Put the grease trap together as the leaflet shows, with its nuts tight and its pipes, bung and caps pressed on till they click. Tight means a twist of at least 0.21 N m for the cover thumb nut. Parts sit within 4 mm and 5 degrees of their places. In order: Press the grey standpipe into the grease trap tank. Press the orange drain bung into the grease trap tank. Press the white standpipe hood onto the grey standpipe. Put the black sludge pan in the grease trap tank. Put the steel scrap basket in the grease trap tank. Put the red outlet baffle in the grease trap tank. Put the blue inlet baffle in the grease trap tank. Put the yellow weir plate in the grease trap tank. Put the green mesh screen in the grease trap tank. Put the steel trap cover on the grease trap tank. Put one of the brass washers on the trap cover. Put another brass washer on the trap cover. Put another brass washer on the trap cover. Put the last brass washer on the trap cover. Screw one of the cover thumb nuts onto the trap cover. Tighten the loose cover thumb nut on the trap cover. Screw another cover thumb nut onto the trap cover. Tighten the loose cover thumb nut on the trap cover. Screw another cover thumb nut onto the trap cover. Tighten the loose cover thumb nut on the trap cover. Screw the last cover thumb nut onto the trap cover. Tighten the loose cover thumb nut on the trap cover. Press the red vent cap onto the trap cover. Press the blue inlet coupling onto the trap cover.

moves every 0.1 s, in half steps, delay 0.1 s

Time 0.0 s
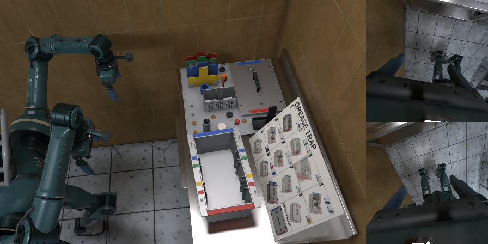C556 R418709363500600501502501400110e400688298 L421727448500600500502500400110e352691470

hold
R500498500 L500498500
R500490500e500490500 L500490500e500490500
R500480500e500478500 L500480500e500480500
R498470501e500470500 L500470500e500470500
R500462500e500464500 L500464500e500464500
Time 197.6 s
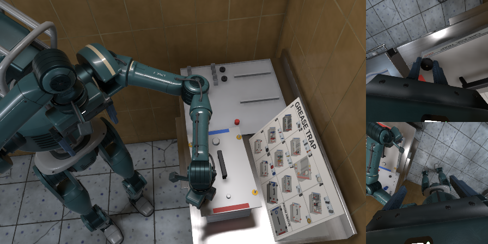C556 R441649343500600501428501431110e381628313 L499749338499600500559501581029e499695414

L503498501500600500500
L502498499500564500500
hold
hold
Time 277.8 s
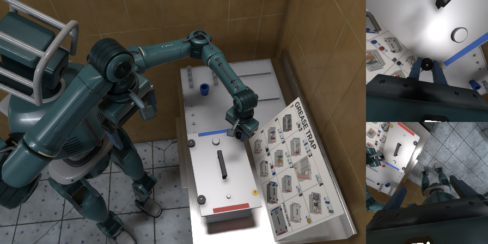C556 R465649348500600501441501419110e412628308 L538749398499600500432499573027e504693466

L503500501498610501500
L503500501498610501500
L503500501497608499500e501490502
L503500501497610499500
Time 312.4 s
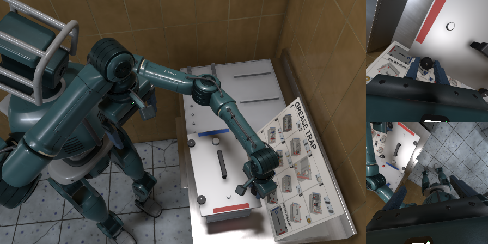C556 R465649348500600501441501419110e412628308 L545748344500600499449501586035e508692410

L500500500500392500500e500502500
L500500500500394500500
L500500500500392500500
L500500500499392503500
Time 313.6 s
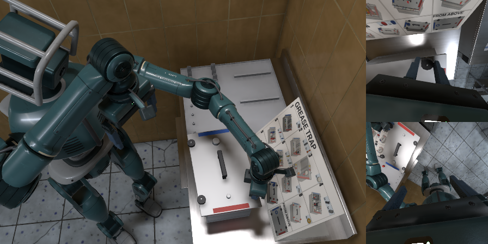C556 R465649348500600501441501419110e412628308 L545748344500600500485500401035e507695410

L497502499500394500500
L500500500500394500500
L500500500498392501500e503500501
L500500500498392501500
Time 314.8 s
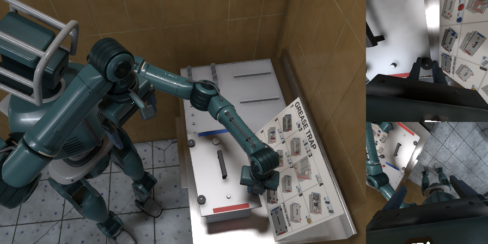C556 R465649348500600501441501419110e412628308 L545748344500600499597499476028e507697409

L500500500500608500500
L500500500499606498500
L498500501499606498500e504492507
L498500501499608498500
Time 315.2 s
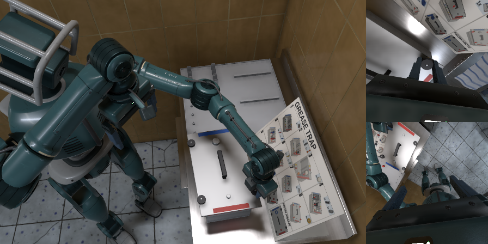C556 R465649348500600501441501419110e412628308 L545748344500600499539500408027e507696410

L498500501500608500500
L498500501500608500500
L498500501500608500500
L498500501500608500500e501492502
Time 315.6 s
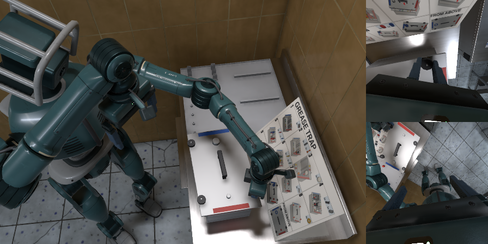C556 R466649348500600501441501419110e412628308 L545748344500600499460499409027e508695410

L499500503499608498500
L499500503499606498500
L499500503502606499500
L499500503502606499500
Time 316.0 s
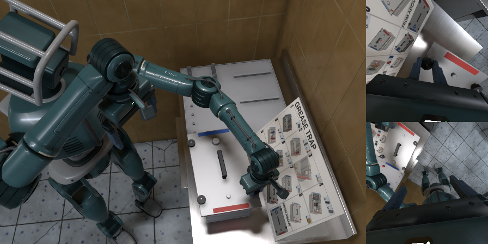C556 R466649348500600501441501419110e412628308 L545748344500600499406500467027e508694410

L501500502499608498500e503490505
L501500502499608498500
L501500502501606497500
L501500502501608497500
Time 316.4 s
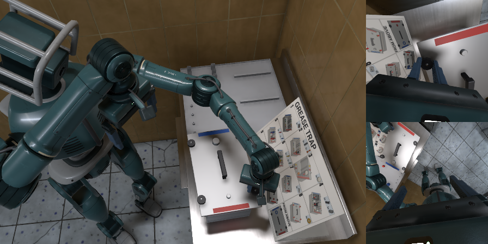C556 R465649348500600501441501419110e412628308 L545748344500600499411500546027e508692410

L501500502499608498500
L501500502499606498500
L501500502499608498500e502494504
L501500502499608498500
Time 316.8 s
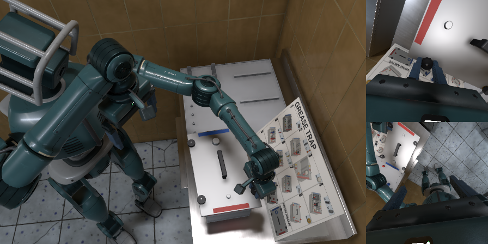C556 R465649348500600501441501419110e412628308 L545748344500600499473501596027e508692410

L500500500499608498500
L500500500499606498500
L500500500499600498500e503492501
L500500500500564500500
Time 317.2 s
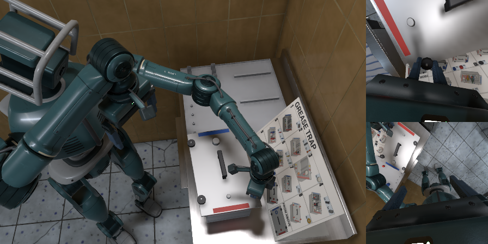C556 R465649348500600501441501419110e412628308 L545748344500600499551501586027e508692410

hold
hold
L500500500500500500500
L500500500500492500514
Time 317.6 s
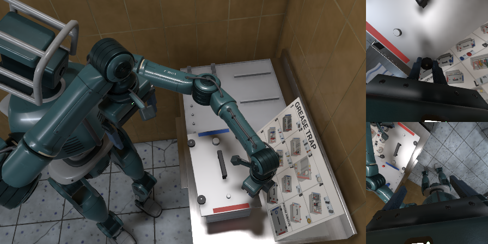C556 R465649348500600501441501419110e412628308 L545748344500600499573500568027e508690410

L500500500500454500508
L500500500500414500500
L500500500500396500500
L500500500500392500500
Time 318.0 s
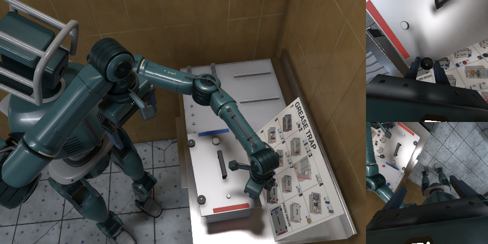C556 R465649348500600501441501419110e412628308 L545748344500600499547500588035e508691410

L500500500500394500500e500502500
L500500500499392503500
L500500500499392503500
L500502500501392502500e499500498
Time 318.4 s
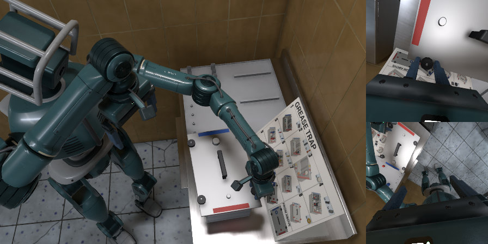C556 R465649348500600501441501419110e412628308 L545748344501600499478501598035e508692411

L500500500500392500500
L500498500500392500500
L500500500501392502500
L500500500501392502500
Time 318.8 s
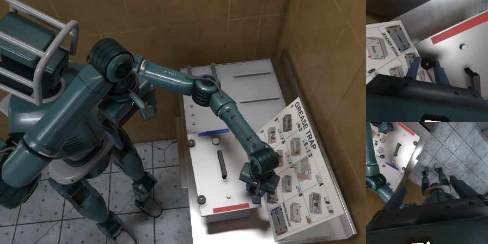C556 R465649348500600501441501419110e412628308 L545748344501600499409501541035e508693411

L500502500501392502500e499500498
L500500500500392500500
L500498500500392500500
L499500503501394502500
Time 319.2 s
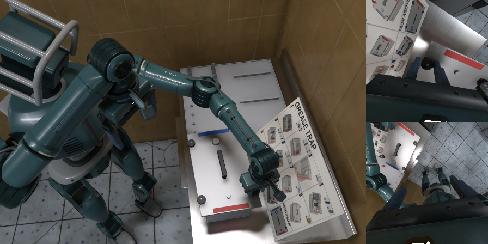C556 R465649348500600501441501419110e412628308 L545749344500600499404500471035e508693410

L500502500501392502500
L500500500500392500500e500502500
L500500500500392500500
L500500500500394500500
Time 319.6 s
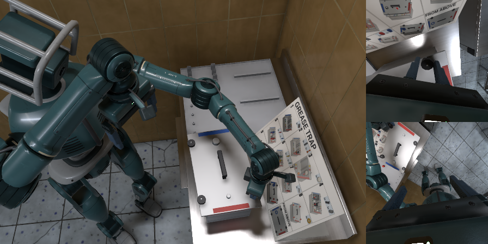C556 R465649348500600501441501419110e412628308 L545749344500600500465500406035e507695410

L499500498498394501500e502500499
L500500500500394500500
L501500502501392502500
L500500500499394503500
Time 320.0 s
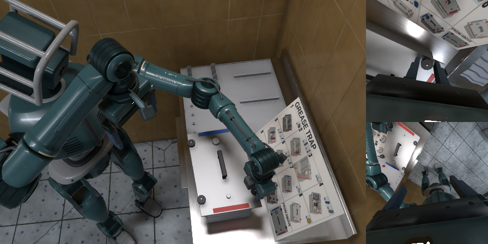C556 R465649348500600501441501419110e412628308 L545748344501600500545499411035e507695410

L500500500500392500500
L499500498500392500500
L499500498500392500500e500502500
L500502500500408500489
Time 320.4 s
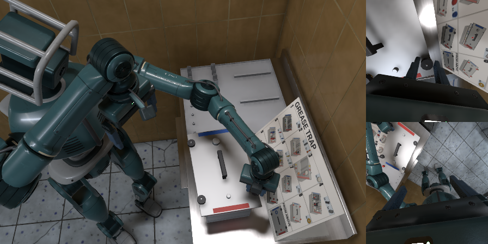C556 R465649348500600501441501419110e412628308 L545748344500600499592500462035e507697409

L501500502500484500500
L500500500500566500500
L500500500500602500500
L500500500500606500496
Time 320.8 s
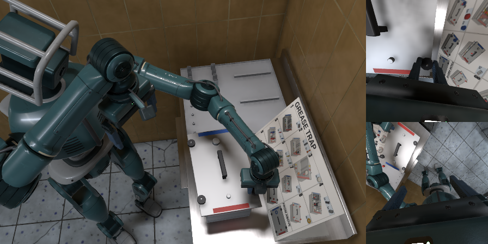C556 R465649348500600501441501419110e412628308 L545748344500600499599500485028e507697410

L500500500499608498500e504490503
L500500500499608498500
L500500500499610498500
L498500501499608498500
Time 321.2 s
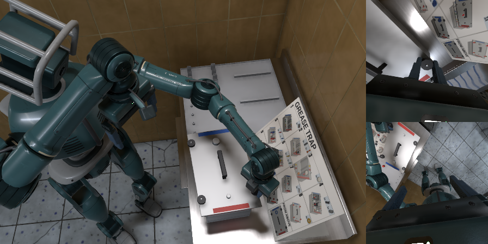C556 R465649348500600501441501419110e412628308 L545749344500600499557499418027e507696410

L498500501499608498500
L498500501500608500500e503490501
L498500501500606500500
L498500501500608500500
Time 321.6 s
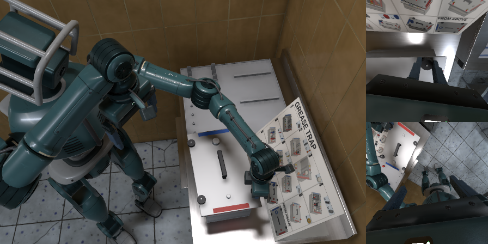C556 R466649348500600501441501419110e412628308 L545749344500600499479499402027e507694410

L498500501502608499500
L499500503501608497500
L499500503499608498500e504492507
L499500503500608500500
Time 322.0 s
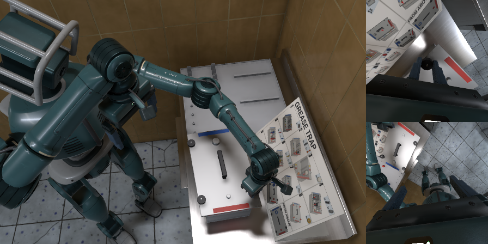C556 R466649348500600501441501419110e412628308 L545749343501600499415500448027e508694410

L499500503502608499500
L499500503502608499500
L499500503499608498500
L501500502499608498500e502494504
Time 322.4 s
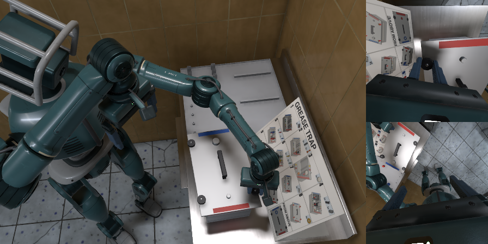C556 R466649348500600501441501419110e412628308 L545749343500600499404500527027e508693410

L501500502501608497500
L501500502501608497500
L501500502499608498500
L501500502499608498500
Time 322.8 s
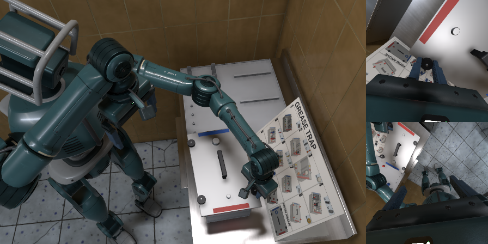C556 R465649348500600501441501419110e412628308 L545749344500600499454501589027e508692410

L501500502499608498500e504490503
L501500502499606498500
L501500502499606498500
L502500499499602498500
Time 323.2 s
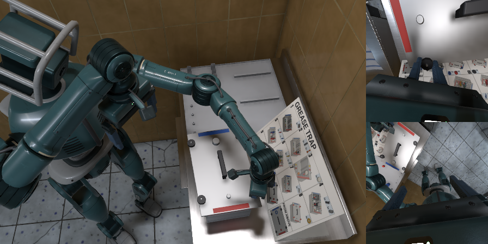C556 R465649348500600501441501419110e412628308 L545749344500600499533501594027e508691411

L502500499499562498500
hold
hold
L500500500500500500500
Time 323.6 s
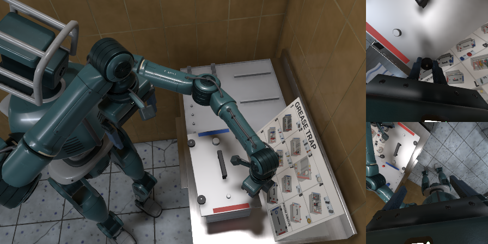C556 R465649348500600501441501419110e412628308 L545749344500600499573500568027e508691411

hold
L500500500500492500514
L500500500500454500508
L500500500500414500500
L500500500501396502500e499498498
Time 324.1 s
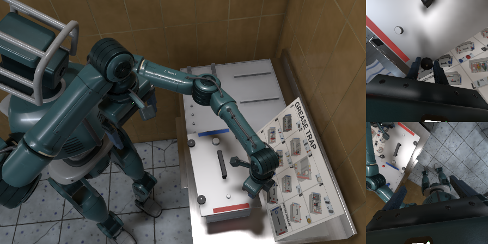C556 R465649348500600501441501419110e412628308 L545749344500600499562501578035e508691411

L500500500501394502500
L500500500500394500500
L500502500500394500500
L500500500501392502500e498498501
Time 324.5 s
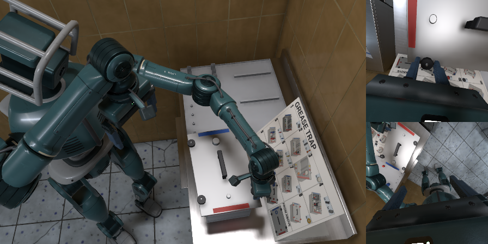C556 R465649348500600501441501419110e412628308 L545749344500600499488501599035e508692411

L500500500501394502500
L500498500500392500500
L500500500500394500500
L500500500501392502500
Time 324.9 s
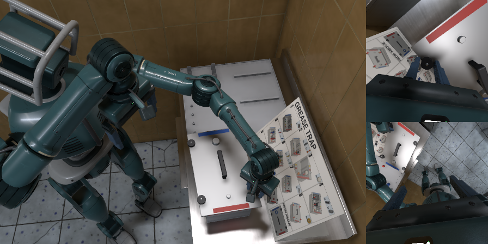C556 R465649348500600501441501419110e412628308 L545749344501600499419501559035e508692411

L500500500501392502500
L500500500500392500500e500502500
L500500500500394500500
L500500500500392500500
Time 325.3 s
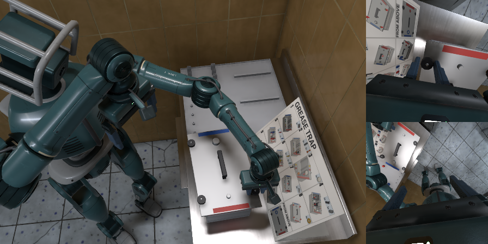C556 R465649348500600501441501419110e412628308 L545749344500600500400500491035e508693410

L500502500500394500500e500500500
L500500500498394501500
L500498500498392501500
L498500501501392502500
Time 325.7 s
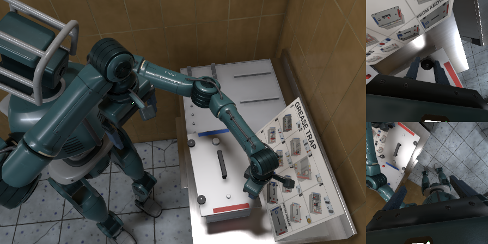C556 R465649348500600501441501419110e412628308 L545749344501600499446500416035e508694410

L500500500501394502500
L500502500500392500500e500502500
L500502500500394500500
L500500500498392501500
